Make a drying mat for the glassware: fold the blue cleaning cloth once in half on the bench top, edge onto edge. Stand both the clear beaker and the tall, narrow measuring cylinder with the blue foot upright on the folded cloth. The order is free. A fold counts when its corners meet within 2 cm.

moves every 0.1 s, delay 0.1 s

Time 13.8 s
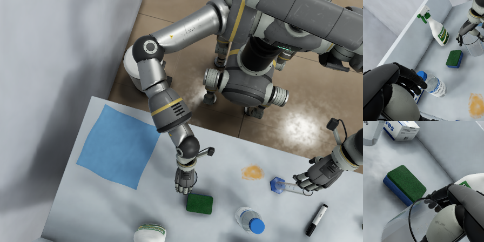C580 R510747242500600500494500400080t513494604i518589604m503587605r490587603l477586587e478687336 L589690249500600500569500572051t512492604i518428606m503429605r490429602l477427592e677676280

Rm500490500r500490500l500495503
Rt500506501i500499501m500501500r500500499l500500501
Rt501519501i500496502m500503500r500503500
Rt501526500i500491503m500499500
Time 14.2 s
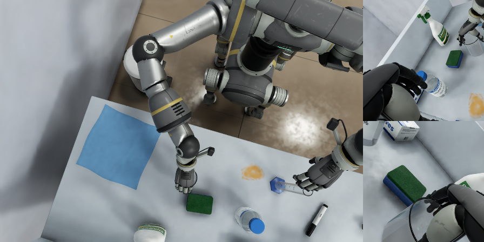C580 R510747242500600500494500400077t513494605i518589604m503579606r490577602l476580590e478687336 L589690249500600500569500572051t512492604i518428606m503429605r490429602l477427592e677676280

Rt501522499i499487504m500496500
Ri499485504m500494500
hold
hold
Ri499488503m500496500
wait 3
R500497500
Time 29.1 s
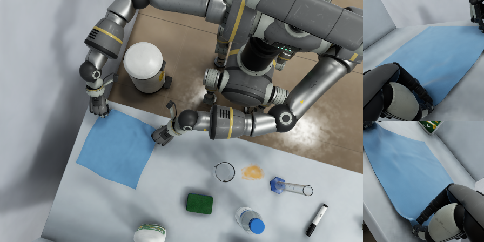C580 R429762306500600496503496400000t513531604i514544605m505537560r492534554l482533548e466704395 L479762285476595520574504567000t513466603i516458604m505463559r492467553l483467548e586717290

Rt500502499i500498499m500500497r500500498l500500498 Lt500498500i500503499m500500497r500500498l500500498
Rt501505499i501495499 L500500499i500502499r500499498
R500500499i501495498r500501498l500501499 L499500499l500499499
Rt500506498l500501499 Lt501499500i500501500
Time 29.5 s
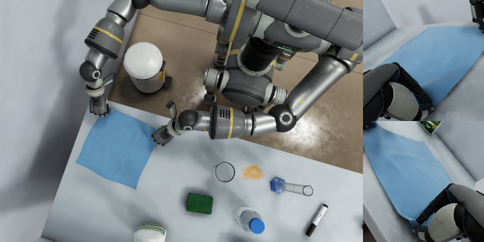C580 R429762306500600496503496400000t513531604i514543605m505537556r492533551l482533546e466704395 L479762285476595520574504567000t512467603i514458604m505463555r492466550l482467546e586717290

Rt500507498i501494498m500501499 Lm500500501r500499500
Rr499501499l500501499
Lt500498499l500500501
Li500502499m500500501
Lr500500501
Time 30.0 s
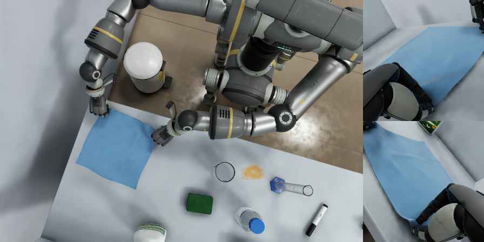C580 R429762306500600496503496400000t513531604i514543605m505538555r491535549l482535545e466704395 L478762285476595520574504567000t512467603i514457605m505463556r492465550l482466546e586717291

R499496499 L500496499t501498500
R499490499 L499490498
R499483498 L499483497
R499479497 L499478497
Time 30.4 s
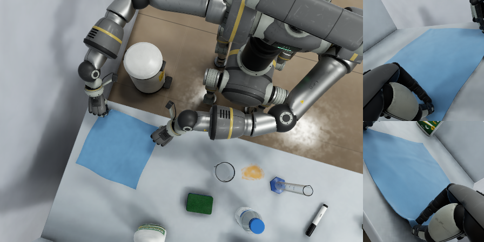C580 R429759305500600496503496400000t513531604i514543605m505538555r491535549l482535545e466704395 L478759284476595520574504567000t513467604i514457604m505463557r492465551l482466546e586716291

R499480497 L499479497t500500501i500498501m500500505r500501505l500501504
R499484498 L499484498t500497501i500501501
R499490499 L499490499t500496500m500500504
R499496499 Lr500500501
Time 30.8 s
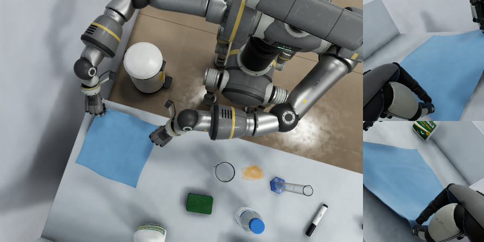C580 R428751304500600496503496400000t513531604i514543605m505538555r491535549l482535545e466703395 L478751283476595520574504567000t512467605i514456606m505463561r492466555l482467550e585712290

Lt501491497i501509497m500500499r500500498l501499499
Lt501494498i501506498m500500497l501500498
L500500500i501506498r500500497
Lm500500497l500500498
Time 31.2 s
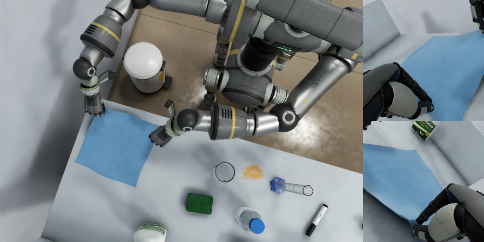C580 R428751304500600496503496400000t513531604i514543605m505538555r491535549l482535545e466702394 L478751283476595520574504567000t512465605i514457605m505463560r492466554l482467549e585712290

R500500500 Lr500500498
Lt501495498i501505498r499499498
Ll500499499
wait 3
Li501504499
Lt501496499
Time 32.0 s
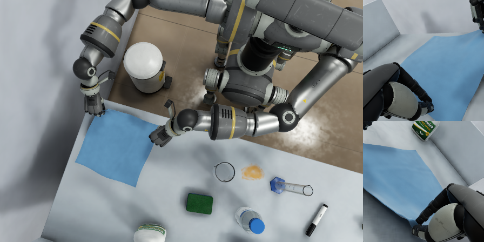C580 R428751304500600496503496400000t513531604i514543605m505538555r491535549l482535545e466702394 L478751283476595520574504567000t512466604i514457605m505463558r491465551l482466546e585712290

Lt501496498
hold
hold
hold
hold
Lt500496499
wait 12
Li501503498
hold
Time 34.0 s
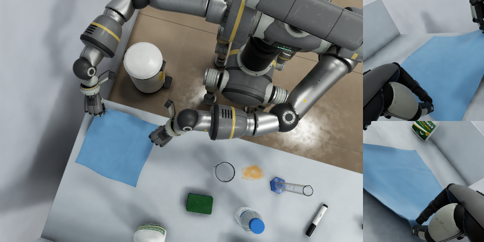C580 R428751304500600496503496400000t513531604i514543605m505538555r491535549l482535545e466702394 L478751283476595520574504567000t512466604i515457605m505463558r491465551l482466546e585712290

Li500503499
Li500503499
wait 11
Lt500497498
hold
hold
Lt501497499
hold
hold
hold
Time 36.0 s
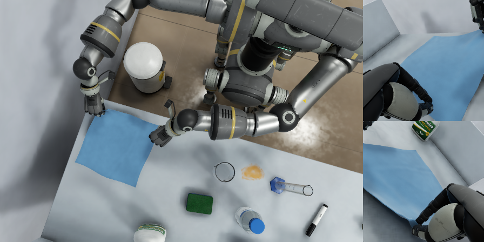C580 R428751304500600496503496400000t513531604i514543605m505538555r491535549l482535545e466702394 L478751283476595520574504567000t512466603i515457605m505463558r491465551l482466546e585712290

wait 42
Lt500501500i500499500m500500501r500500501l500501501
Lt500510501i499489501m500500503r500500502l500501502
Lt500517501i498482501m500500504r500499503l500501503
Li498484500r500500503l501501502
Lm500500502l501500501
Ll500500501
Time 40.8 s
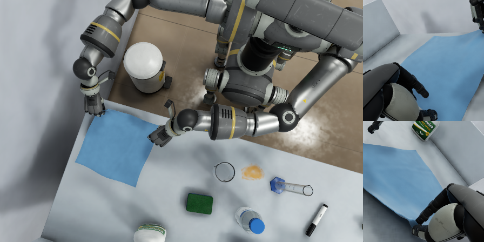C580 R428751304500600496503496400000t513531604i514543605m505538555r491535549l482535545e466702394 L478751283476595520574504567015t512480604i513441606m505463561r491465554l482467549e585712290

Ll500500501
Lr500501501
Lt500499500i499501500
L500501501
L500507506502500501500i500501500
L499514512504500502500
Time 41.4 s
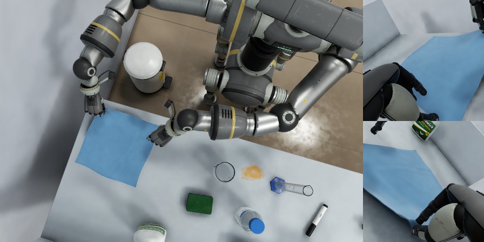C580 R428751304500600496503496400000t513531604i514543605m505538555r491535549l482535545e466702394 L478751283476595520574504567019t512482604i512438605m505464562r491467556l482467550e585712290

L499517512504499502500
L499515511504499501500
L500513508503500501500
L500511505
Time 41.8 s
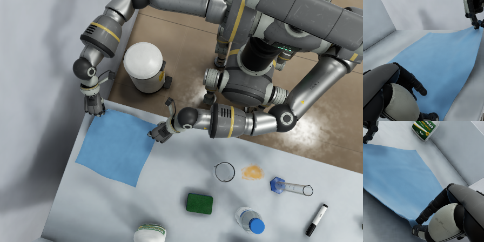C580 R428751304500600496503496400000t513531604i514543605m505538555r491535549l482535545e466702394 L477757288474593525573502568019t512482604i513439605m505464562r491467556l482467550e586716291

L500511502
L499510501
L500507501
hold
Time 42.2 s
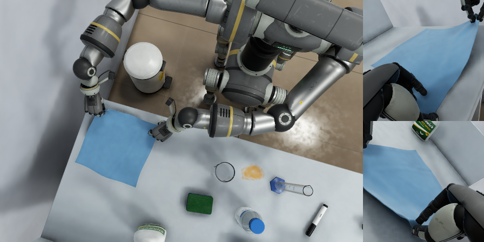C580 R428751304500600496503496400000t513531604i514543605m505538555r491535549l482535545e466702394 L477762290473593527574502568019t512482604i513439605m505464562r491467556l482467550e586720291

hold
Lt500501500
hold
hold
Lt500501501
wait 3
Lt500502500
hold
hold
Lt499502500
hold
hold
Lt499503501
hold
hold
Lt499503500
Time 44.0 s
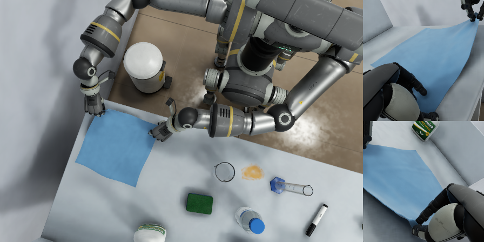C580 R428751304500600496503496400000t513531604i514543605m505538555r491535549l482535545e466702394 L477762290473593527574502568018t513482605i513439605m505464562r491467556l482467550e586720291

hold
hold
hold
hold
hold
hold
hold
hold
hold
Lt498504501
hold
hold
Lt498504500
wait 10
L500502500
hold
hold
hold
hold
hold
hold
hold
L499502499t499500500i500503500
L498502498t500496500i500505500
L498502498i500505500
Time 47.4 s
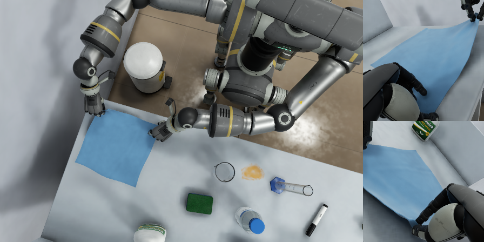C580 R428751304500600496503496400000t513531604i514543605m505538555r491535549l482535545e466702394 L477762290473593527574502568019t513483604i513439605m505464562r491467556l482467550e586720292

L497502498t500494500i500506500
L497501498t500495500
L498501498t499495500
Lt499495499i500505499
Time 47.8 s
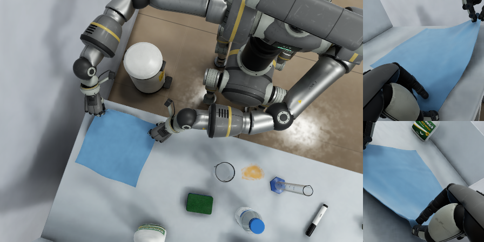C580 R428751304500600496503496400000t513531604i514543605m505538555r491535549l482535545e466702394 L476762289473593527574501568012t514479605i513446606m505464562r491467556l482467550e585720292

Lt500490497i502510497m500500498r500500498l500499498
Lt500487496i502513496m500500497l501500498
Lt500492498i501507498r500500497l501500498
Lt499506502i498491502m500500502r500500501l500500501
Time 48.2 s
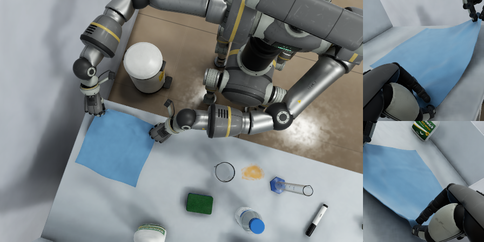C580 R428751304500600496503496400000t513531604i514543605m505538555r491535549l482535545e466703394 L476762289473593527574502568000t514469602i515456603m505463561r491467554l482467549e585720293

Lm500500502
Lm500500502
hold
hold
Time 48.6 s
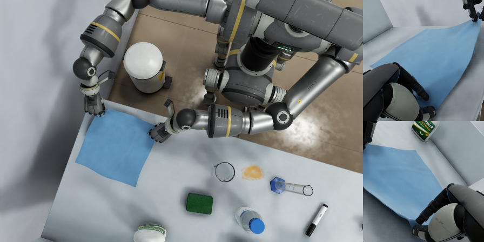C580 R428751304500600496503496400000t513531604i514543605m505538555r491535549l482535545e466702394 L476762289473593527574502568005t513473604i513448605m505463562r491467555l482467550e585720293

hold
Lt499502501
hold
hold
Lt499503500
hold
hold
hold
hold
hold
hold
Lt498502501
hold
hold
hold
hold
hold
Lt498502500
hold
hold
hold
hold
hold
hold
hold
hold
hold
hold
hold
hold
hold
hold
hold
hold
hold
Lt499501500
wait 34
Lt499502501
hold
hold
hold
Lt498502500
hold
hold
hold
hold
hold
L500492500t499504500i500497500
L501483500t499509500i500494500
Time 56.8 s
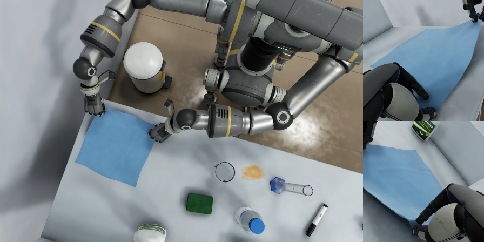C580 R428751304500600496503496400000t513531604i514543605m505538555r491535549l482535545e466702394 L476762289473593527574502568007t513474605i513448605m505463562r491467555l482467550e585719293

L502478501t500510500i500491501e503486494
L504481502t501509500i500490501
L503489502t501505500i500493500
Lt501502500
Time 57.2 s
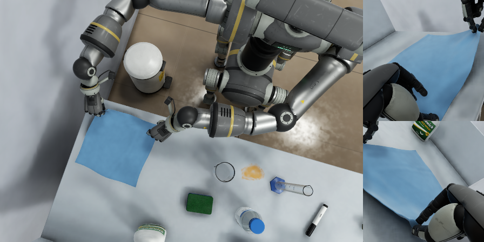C580 R428751304500600496503496400000t513531604i514543605m505538555r491535549l482535545e466703394 L477754289473593527574502568022t512485605i513438606m505463562r491467555l482467550e586715290

hold
hold
L500499500
hold
hold
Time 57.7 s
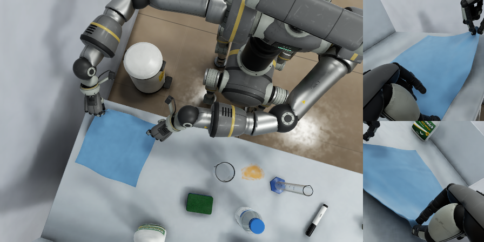C580 R428751304500600496503496400000t513531604i514543605m505538555r491535549l482535545e466703394 L477753289473593527574502568025t513487605i513435605m505463562r491467555l482467550e586715290

hold
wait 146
L501505499500496499500
L501510499499493499500
L501512500499492499500
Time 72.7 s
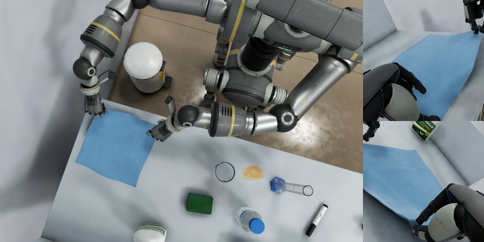C580 R428751304500600496503496400000t513531604i514543605m505538555r491535549l482535545e466703394 L477754289473593526571501570025t513487605i513435605m505463562r491467555l482467550e586715290

L501511499500492499500
L501510499
L501511500
L501511500
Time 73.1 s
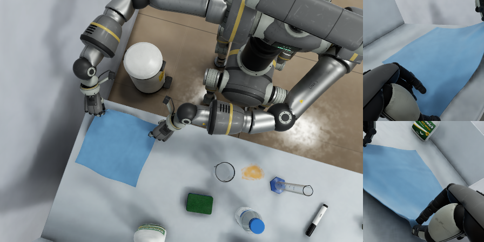C580 R428751304500600496503496400000t513531604i514543605m505538555r491535549l482535545e466703394 L478759289472593523565501576025t513487605i513435605m505463562r491467555l482467550e585717291

L501510499
L500506500
hold
hold
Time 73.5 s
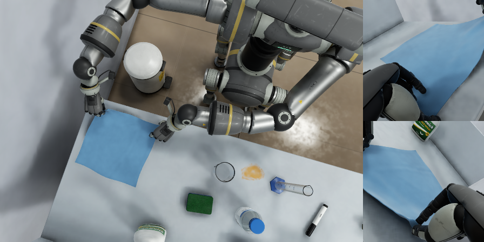C580 R428751304500600496503496400000t513531604i514543605m505538555r491535549l482535545e466702394 L478762288472593523565501576025t513487605i513435605m505463562r491467555l482467550e585719292

Lt499500500
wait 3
L499502499t499497500i499503500
L498502499t500495500i500505500
L498502498i500505500
L498503498i500505500
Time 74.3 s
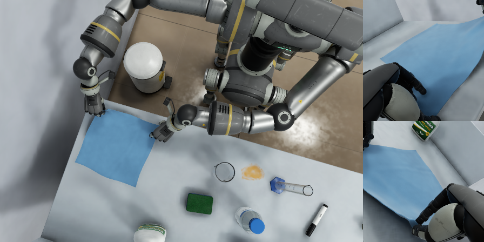C580 R428751304500600496503496400000t513531604i514543605m505538555r491535549l482535545e466703394 L478762288472593523565500576024t513486605i512437605m505464562r491467555l482467550e585719292

L498503497t499495500i500505500
L497502497t499495500i500505500
L497502497t498494500i500505500
L498502497t498494500i500505500
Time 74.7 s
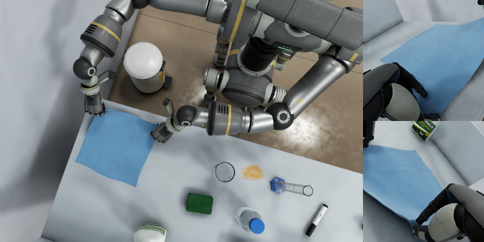C580 R428751304500600496503496400000t513531604i514543605m505538555r491535549l482535545e466703394 L477762287472593523565501576018t514484605i513443605m505464562r491467555l482467550e584719293

L498502497499499500500t498493499i500505500
L498502497t498493499i500505500
Lt499493499i501505500
L499502498
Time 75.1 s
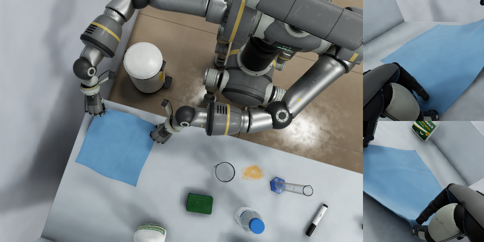C580 R428751304500600496503496400000t513531604i514543605m505538555r491535549l482535545e466703394 L476762287472593523564501576010t514478605i513449606m505464562r491467555l482467550e584718293

Lt499495500i500502500
hold
Lt499496500
Lt499497499i501504499
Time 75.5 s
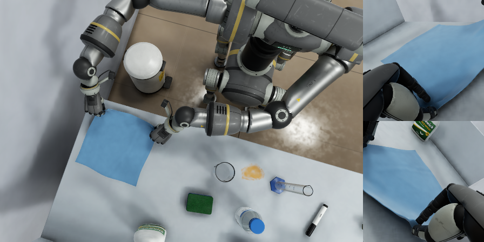C580 R428751304500600496503496400000t513531604i514543605m505538555r491535549l482535545e466703394 L476762286472593522564501577003t514473605i513452606m505464562r491467555l482467550e583718294

Lt500492498i502510497m500500498r500500499l501500499
Lt500487496i503514495m500500497r500500497l501500498
Lt500489496
Lt499491497i500508497m500500497l501500498
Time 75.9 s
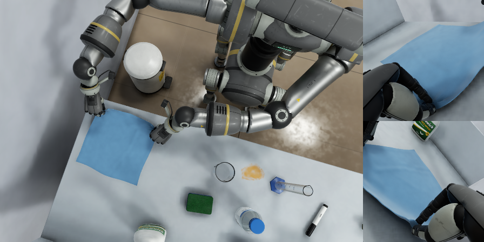C580 R428751304500600496503496400000t513531604i514543605m505538555r491535549l482535545e466703394 L476762286472593522564501577000t514469604i516457605m505464560r492467553l482467548e583719294

Lt499494498i499506498r500500498l500500498
Lt499496499i499504499m500500497r500500498
Lt499498499i500503499l500500498
Lt499498500i500502500r500499499l500499499
Lt499499500i500501500m500500501r500499500l500499500
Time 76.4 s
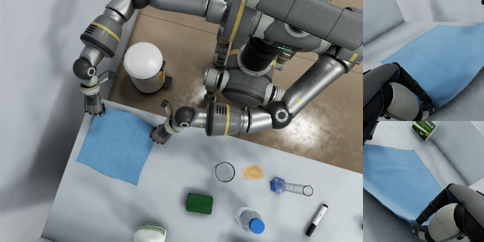C580 R428751304500600496503496400000t513531604i514543605m505538555r491535549l482535545e466703394 L476762286472593522564501577000t514469604i514457605m505463556r492467551l482467546e583719294

Lm500500502r500499501l500500501
Lt499499500i500503499m500500503r500500502l501501502
Li500502499r500500502
Lm500500502r500500502l500500502
Lt499498500
Lt499497500i500502500m500500501r500500501
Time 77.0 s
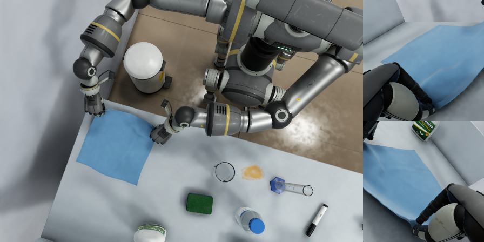C580 R428751304500600496503496400000t513531604i514543605m505538555r491535549l482535545e466703394 L476762286472593522564501577000t513469604i514459605m505464560r492466553l482467548e583718294

Lm500500501
Lr500500501
Ll501500501
hold
Lm500500501
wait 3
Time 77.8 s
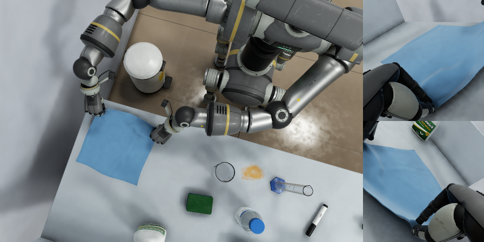C580 R428751304500600496503496400000t513531604i514543605m505538555r491535549l482535545e466703394 L476762286472593522564501576000t513468605i514459605m505464562r492466555l483467549e583718293

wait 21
Lt500493498i501506498m500500499r500500499l500500499
L499501499t500492497i501507497m500500497r500500498l500500498
Li501507497
Lm500500497r500500498l500500498e500496500
Lm500500497r500500498l500500498
Lr500500498
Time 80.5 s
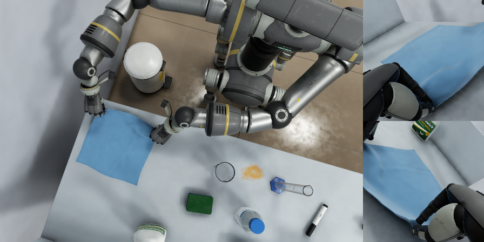C580 R428751304500600496503496400000t513531604i514543605m505538555r491535549l482535545e466703394 L476762286472593522564501577000t513467604i514460604m505464558r492466552l482467547e583718294

Lt500494498i501506498m500499498r500499498l500499498
L500500500t500495499i501504499l500499499
Li501505498m500500501
Ll500500501
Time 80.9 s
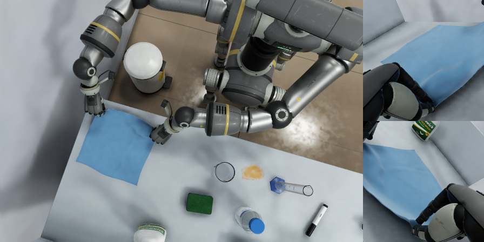C580 R428751304500600496503496400000t513531604i514543605m505538555r491535549l482535545e466702394 L476762286472593522564501576000t513468605i515459605m505463556r492465550l482466545e583717293

Lr500500501
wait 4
L500500500
L501494500
L502486499
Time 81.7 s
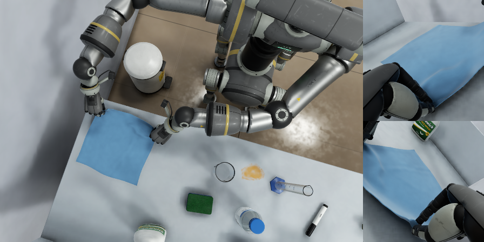C580 R428751304500600496503496400000t513531604i514543605m505538555r491535549l482535545e466702394 L476762286472593522564501576000t513467605i514459605m505463557r492465551l482466546e583717293

L503481498
L504480498
L503482498
L502485498t500494498i501506498
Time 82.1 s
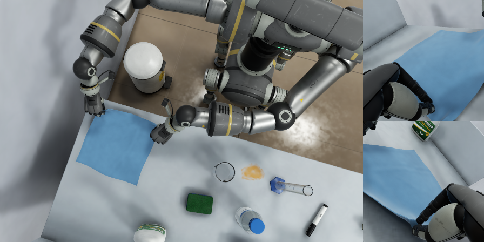C580 R428751304500600496503496400000t513531604i514543605m505538555r491535549l482535545e466702394 L477755285472593522564501576000t513468605i514459605m505463557r492465551l482466546e584714291

L501492500i501505498
Lt501493498i501506498m500500499r500500499l500500499
L500500500t500495499i500504499
hold
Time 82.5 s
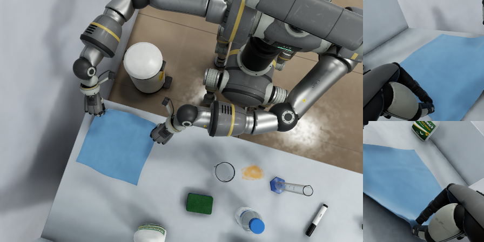C580 R428751304500600496503496400000t513531604i514543605m505538555r491535549l482535545e466702394 L478751285472593522564501576000t513467605i515458605m505463556r492465550l482466545e585712291

Lt501495498m500500501l501500501
Lt500496499i500501500r500500501
Lm500500503r500500502l500501502
Lt501494498i501503499m500500502
Lm500500501
Lm500500499
Lr500500499l501500499
hold
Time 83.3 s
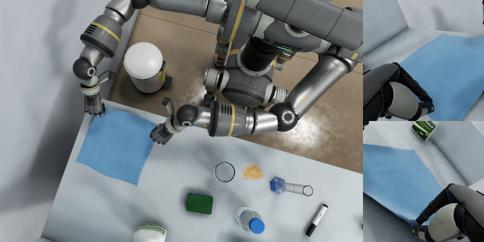C580 R428751304500600496503496400000t513531604i514543605m505538555r491535549l482535545e466702394 L478751285472593522564501576000t512466604i515458605m505463558r492465552l482467547e585712291

hold
hold
Lt500496498
hold
hold
hold
hold
hold
hold
hold
hold
Li501503499
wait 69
Lt500497499l500499500
Lt500501500i499499500r500500501l500500501
Lt500511501i498487502m500500502r500500502
Lt500519500i498477501m500500504l500500501
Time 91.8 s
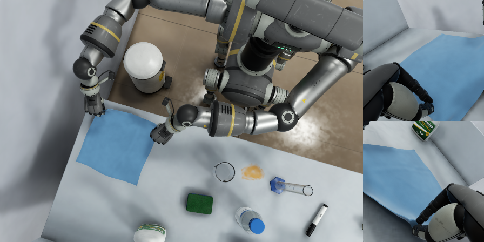C580 R428751304500600496503496400000t513531604i514543605m505538555r491535549l482535545e466702394 L478751285472593522564501576000t512468604i515457605m505463558r492465551l482467547e585712291

Lt500518500i498479500m500500504r499500502l500500501
Ll500500501
Lr500500502l500500501
Li500499499l500500501
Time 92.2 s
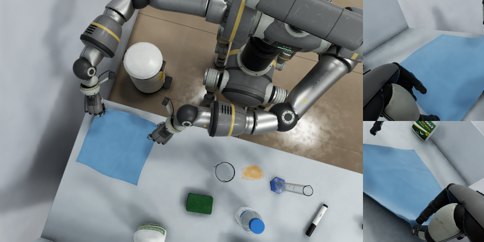C580 R428751304500600496503496400000t513531604i514543605m505538555r491535549l482535545e466702394 L478751285472593522564501576026t512487604i513434606m505463562r491465554l482467548e585712291

Ll500500501
Lr500501501l500500501
Lt501499500i500501500
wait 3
L500501500
L500507503502500499500
R501501500 L500514508504500498500
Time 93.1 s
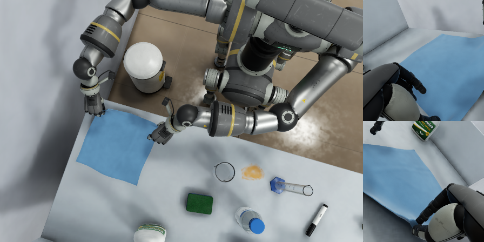C580 R428751304500600496503496400000t513531604i514543605m505538555r491535549l482535545e466702394 L478751285472593522564501576026t513487604i513435605m505463562r492466556l482467549e585712291

R502502499 L499517509504500498500
L499516506503500498500
R502501500 L500513503502500499500
R502501500 L500512501e500503501
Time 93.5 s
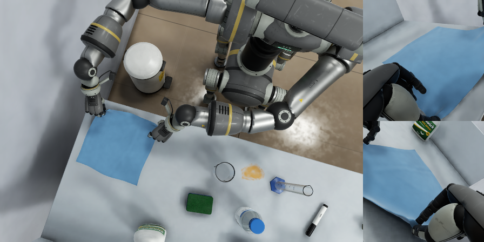C580 R429751304500600496503496400000t513531604i514543605m505538555r491535549l482535545e466702394 L477757288474593527564496576026t513487604i513435605m505463562r492466556l482467549e584716292

L499511500
R501501499 L499509499
L500507499
L500503499
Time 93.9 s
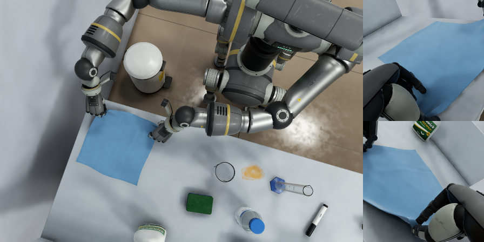C580 R429752304500600496503496400000t513531604i514543605m505538555r491535549l482535545e466703395 L477762288475593528564495576025t513487604i513435605m505463562r492466556l482467549e583717293

hold
Li499499500
hold
hold
Li499498500
hold
hold
Li499498501
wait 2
Li499497500
